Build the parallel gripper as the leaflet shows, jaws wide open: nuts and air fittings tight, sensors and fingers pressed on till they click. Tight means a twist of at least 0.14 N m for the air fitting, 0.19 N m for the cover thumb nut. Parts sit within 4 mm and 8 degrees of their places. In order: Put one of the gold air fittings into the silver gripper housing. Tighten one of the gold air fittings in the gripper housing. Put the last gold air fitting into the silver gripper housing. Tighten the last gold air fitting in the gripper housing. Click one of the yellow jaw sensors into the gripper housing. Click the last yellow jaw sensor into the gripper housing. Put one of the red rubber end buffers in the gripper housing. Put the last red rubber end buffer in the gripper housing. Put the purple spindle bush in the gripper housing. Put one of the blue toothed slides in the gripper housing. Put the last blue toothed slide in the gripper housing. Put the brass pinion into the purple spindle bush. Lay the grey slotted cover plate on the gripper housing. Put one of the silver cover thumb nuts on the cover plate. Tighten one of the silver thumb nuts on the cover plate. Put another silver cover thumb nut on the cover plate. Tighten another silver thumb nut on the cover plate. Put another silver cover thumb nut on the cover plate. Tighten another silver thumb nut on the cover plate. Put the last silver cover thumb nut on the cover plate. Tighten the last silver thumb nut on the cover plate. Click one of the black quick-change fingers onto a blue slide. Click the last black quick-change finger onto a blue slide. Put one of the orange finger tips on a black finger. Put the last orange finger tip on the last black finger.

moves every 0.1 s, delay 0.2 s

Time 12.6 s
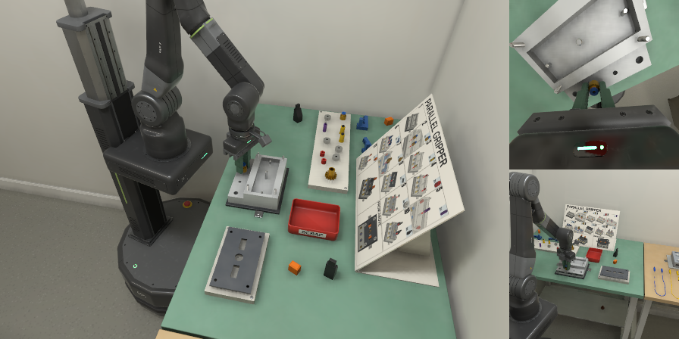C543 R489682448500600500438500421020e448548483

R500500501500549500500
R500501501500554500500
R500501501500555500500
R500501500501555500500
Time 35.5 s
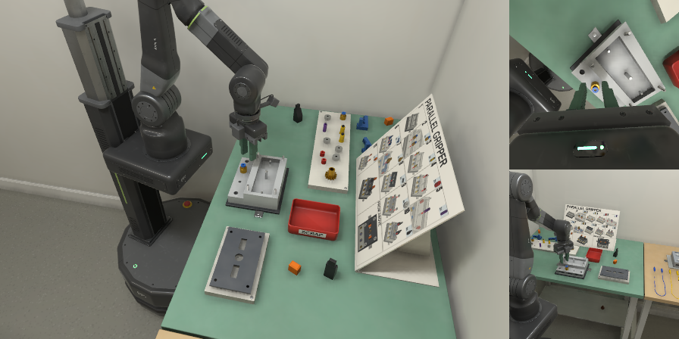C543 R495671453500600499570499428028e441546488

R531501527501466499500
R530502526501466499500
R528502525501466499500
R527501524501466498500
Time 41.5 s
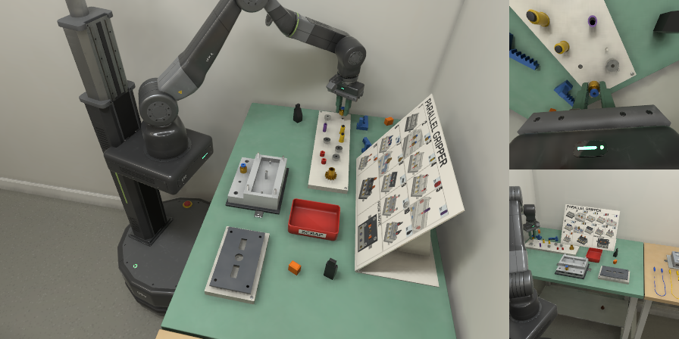C543 R575680521506600506423500564020e493575514

R456487459499482501500
R455491457499481501500
R455494457499479501500
R454495458499478501500
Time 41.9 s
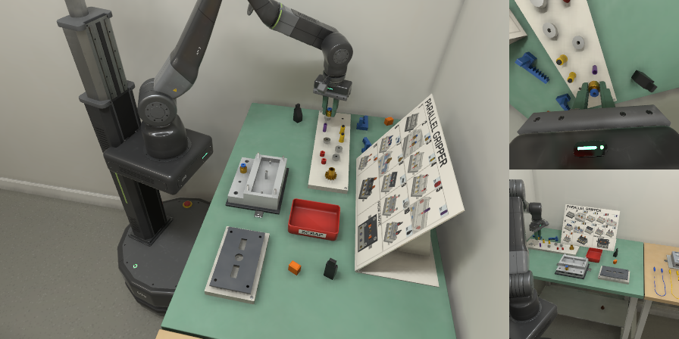C543 R558673505504600507410501543020e481563505

R453495458499477501500
R452495457500477500500
R452494457500477500500
R453493457499476501500
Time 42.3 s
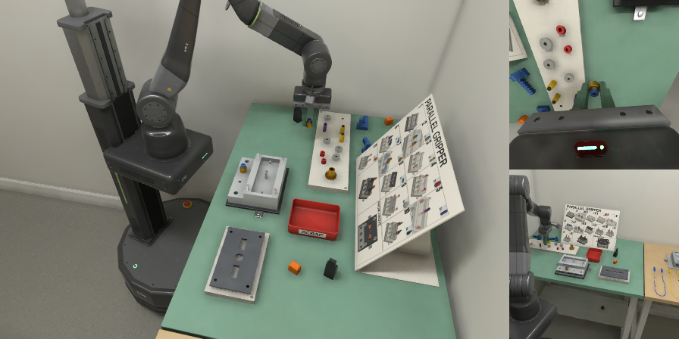C543 R539671486501600507401500510020e468555497

R454494457499476501500
R454495457500477501500
R454494456500478501500
R454494457500478501500
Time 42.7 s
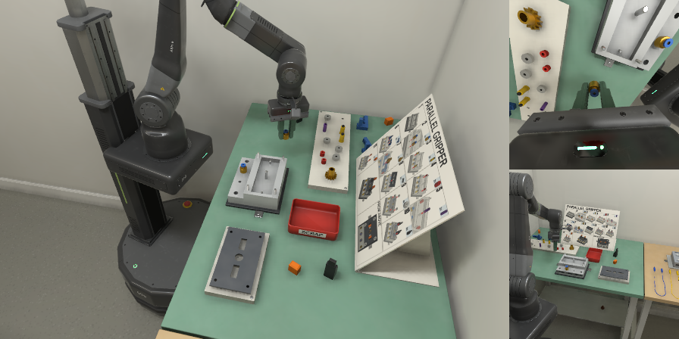C543 R519668468499600507403500475020e455550490

R455496457500479501500
R456500458500481501500
R459511461500483500500
R465522466500485500500
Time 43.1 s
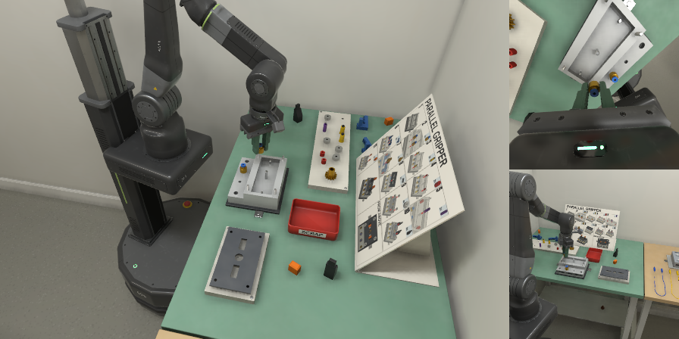C543 R499667449496600507416500446020e445547485

R478527478499489501500
R491526490499493501500
R498517497
R500507500
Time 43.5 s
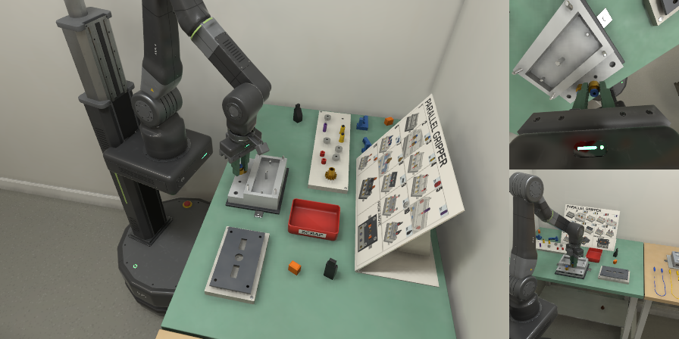C543 R487676437494600506428500431020e446548479

R499502501
R499501501
hold
hold
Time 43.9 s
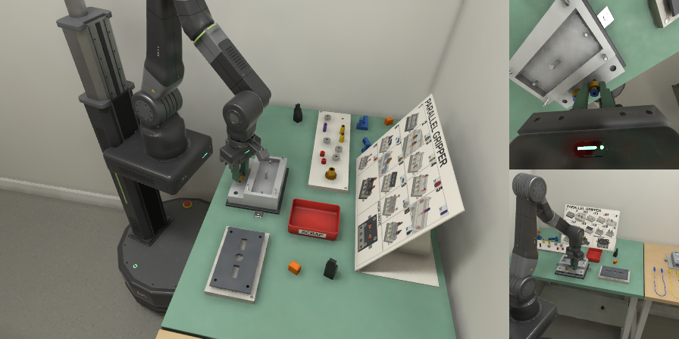C543 R486679437494600506429500430020e450550477

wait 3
R500500501
hold
hold
R500500500
hold
hold
R499501500
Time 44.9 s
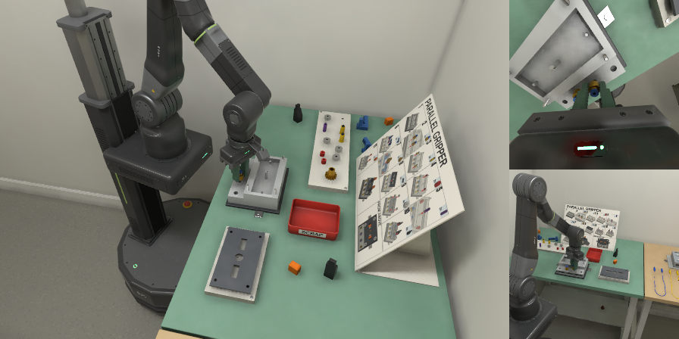C543 R487680437494600506429500430020e450550477

R499503500
R499505500
R499505501
R499505501
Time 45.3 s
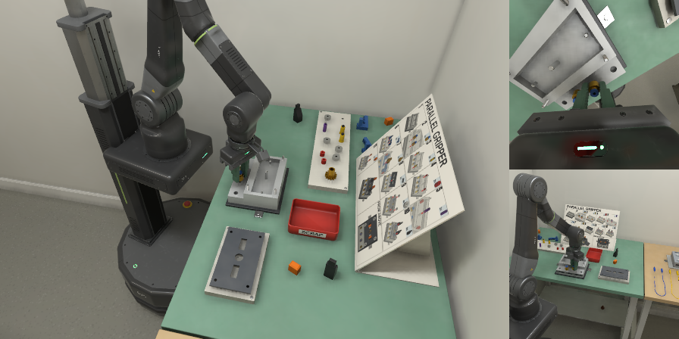C543 R487681437494600506429500430020e451550476

R499505501
R500505501
R500500501500500500500
hold
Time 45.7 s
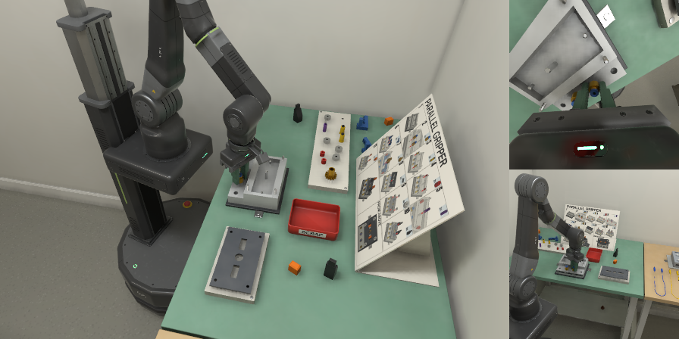C543 R486682437494600505429499430020e452551475

hold
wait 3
R500500501501513500500
R500500501501527500500
R500501501500540500500
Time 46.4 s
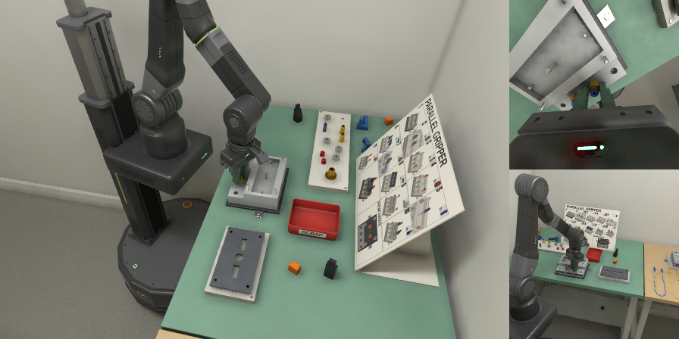C543 R486682437494600505429499430020e452551475

R500501501500549500500
R500501501501554500500
R500501501501555500500
R500501501500555501500
